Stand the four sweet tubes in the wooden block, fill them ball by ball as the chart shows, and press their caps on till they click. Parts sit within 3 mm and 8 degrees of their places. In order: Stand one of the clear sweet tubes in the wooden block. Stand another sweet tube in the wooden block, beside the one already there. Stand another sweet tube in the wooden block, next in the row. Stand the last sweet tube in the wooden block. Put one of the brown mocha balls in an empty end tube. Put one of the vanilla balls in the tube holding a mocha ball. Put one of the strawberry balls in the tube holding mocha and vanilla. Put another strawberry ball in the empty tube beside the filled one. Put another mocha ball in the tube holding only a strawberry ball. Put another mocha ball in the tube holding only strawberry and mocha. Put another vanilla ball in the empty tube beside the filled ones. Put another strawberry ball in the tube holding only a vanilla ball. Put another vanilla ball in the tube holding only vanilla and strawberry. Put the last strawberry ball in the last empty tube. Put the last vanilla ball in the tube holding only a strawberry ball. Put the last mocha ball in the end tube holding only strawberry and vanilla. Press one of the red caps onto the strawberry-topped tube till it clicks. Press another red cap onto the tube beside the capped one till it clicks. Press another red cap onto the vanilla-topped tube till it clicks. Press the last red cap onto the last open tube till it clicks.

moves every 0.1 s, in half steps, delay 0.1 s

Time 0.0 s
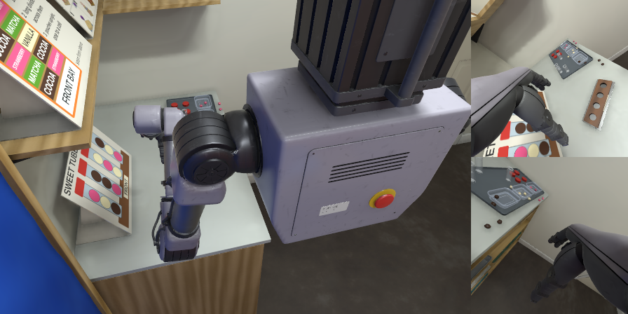C544 R537729515500600500476500597096t515488623i526605624m505606625r484606622l460602603e561668414 L436682447500600500524500403096t515512623i526395624m505394625r484394622l460398603e460678359

hold
R506494499t500503501i500497501m500496500r500496500l501497501
R517488497t500507501i499493501m500493500r501493500l501495503
R539484492500498500500t500510501i499490501m500490500r501490500l502493503
R562486486t500511500i499490500m500489500r501490500l501494503
R585492480500496500500t500510500i499490500m500489500r501489500l501495502
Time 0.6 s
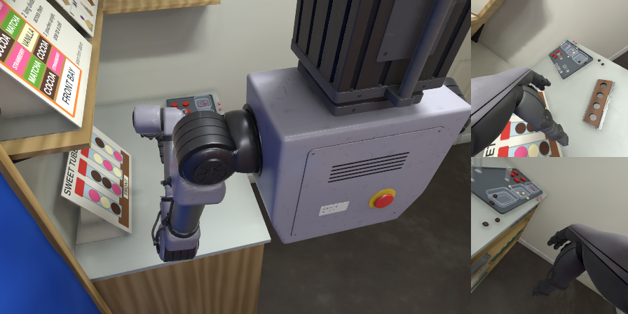C544 R543727513500600500475500597085t515497624i525596626m505598625r485597622l462596606e563669412 L436682447500600500524500403096t515512623i526395624m505394625r484394622l460398603e460678359

R604498477500496500500t500510500i499490500m500489500r501489500l501494502
R609500476500494500500t500511500i499490500m500489500r501489500l502492502
R612502476500494500500t500512500i499490500m500489500r501490500l502491502
R607502475498494499500t500511500i499489500m500489500r501490500l502490501
R609502476498494499500t500502500i500499500m500499500r500495500l502491500
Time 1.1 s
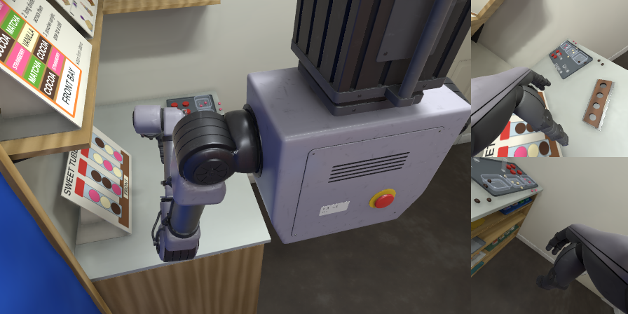C544 R569726507500600501471499596052t515513624i524580626m505580625r486581622l464584610e582677404 L436682447500600500524500403096t515512623i526395624m505394625r484394622l460398603e460678359

R612502476499494502500t501514498i500493499m500496499r500495500l502491500
R609504476499494502500t500499500i500497500m500498500r500498500l500501500
R610504474500496500500t500502500i500496500m500495500r500497500l500501500
R609502476500496500500t500505500i500496500m500498500l500498500
R610502474500496500500t501518496i499491498m500496499
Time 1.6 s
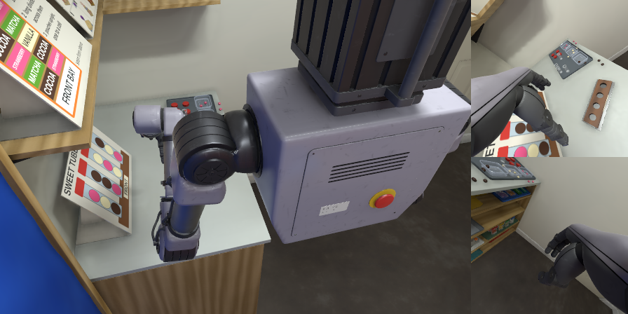C544 R598727500500600500466500594040t515519624i523574626m505574625r487574622l465578610e610677398 L436682447500600500524500403096t515512623i526395624m505394625r484394622l460398603e460678359

R612502476500496500500t499500500i500499500m500499500l500499500
R609504476t499494501i500503500l500499500
R609504476m500501501
R609502476
R609502476
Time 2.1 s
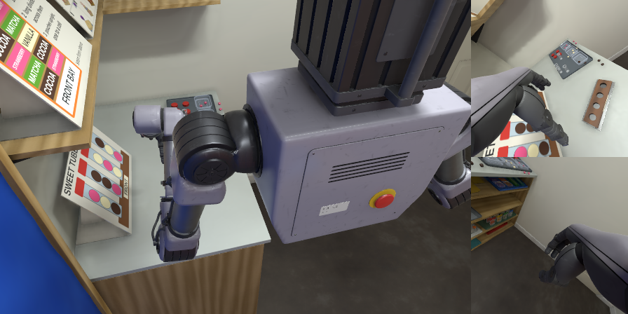C544 R627728493500600500464500593036t515521624i523573625m505573625r487574622l466574610e637667392 L436682447500600500524500403096t515512623i526395624m505394625r484394622l460398603e460678359

R609502476
R607504475
R593502480
R579502482
R558500488
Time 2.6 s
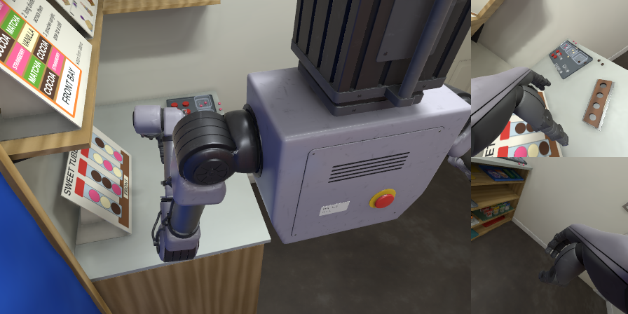C544 R654728487500600500464500593037t515521624i523573625m505573626r487573622l466574610e656651390 L436682447500600500524500403096t515512623i526395624m505394625r484394622l460398603e460678359

R540502490
R522500495
hold
hold
hold
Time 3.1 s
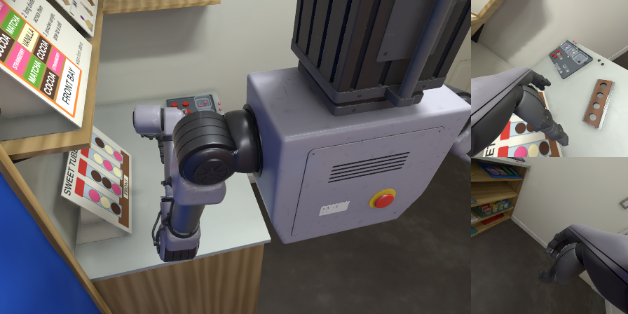C544 R662728486500600500464500593037t515521624i523573625m505573626r487573622l466574610e660646391 L436682447500600500524500403096t515512623i526395624m505394625r484394622l460398603e460678359

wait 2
B500499501
B499497505
B499493511
B498489517
B498486522
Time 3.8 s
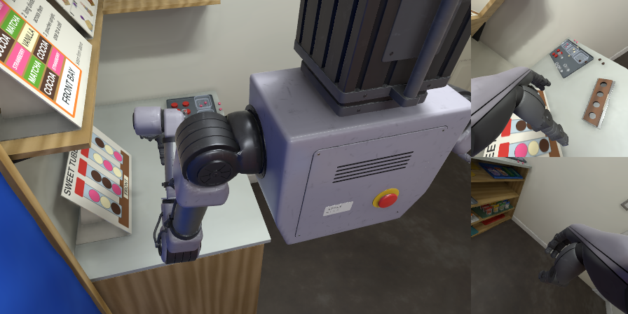C544 R660728488500600500462500592037t515521624i523573625m505573626r487573622l466574610e660646393 L436682445500600500526500403096t515512623i526395624m505394625r484394622l460398603e462678358

B497483527
B496479533
B496476538
B496472544
B495470548
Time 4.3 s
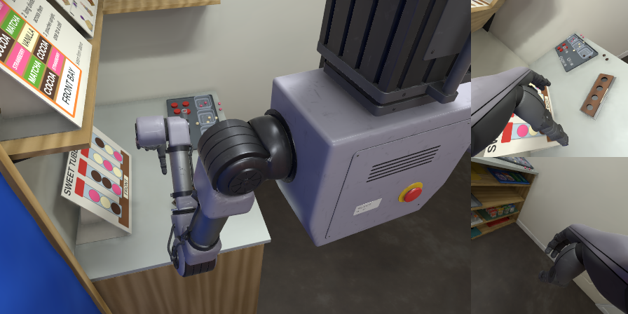C544 R655728502500600500452500587037t515521624i523573625m505573626r487573622l466574610e665646406 L437682434500600500537500407096t515512623i526395624m505394625r484394622l460398603e471678350

B495466553
B495464556
B494461561
B494459565
B494456569
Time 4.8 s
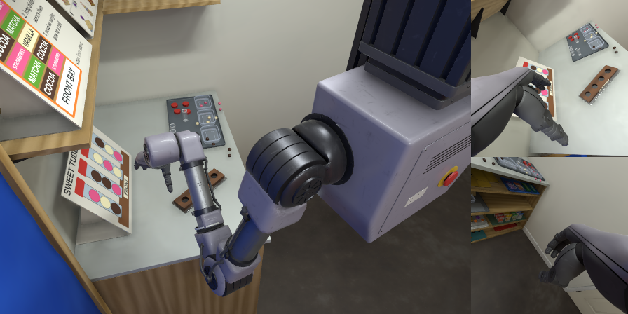C544 R642728525500600500435500576037t515521624i523573625m505573626r487573622l466574610e671646432 L442682414500600500555500417096t515512623i526395624m505394625r484394622l460398603e491678340

B494453574
B494452576
B494451577
B494450579
B493448582
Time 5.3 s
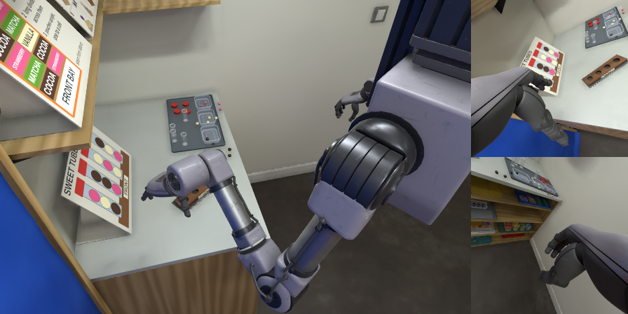C544 R616728551500600500417500555037t515521624i523573625m505573626r487573622l466574610e670646469 L454682390500600500576500435096t515512623i526395624m505394625r484394622l460398603e522678332

B493446585
B493444588
B494444587
B494444588
B493444589
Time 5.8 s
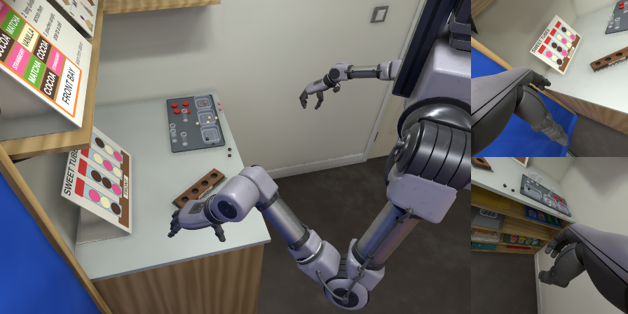C544 R579728571500600500404500526037t515521624i523573625m505573626r487573622l466574610e657646509 L476682367500600500592500462096t515512623i526395624m505394625r484394622l460398603e558678333

B493444588
B493443590
B494444588
B494444587
B493445586
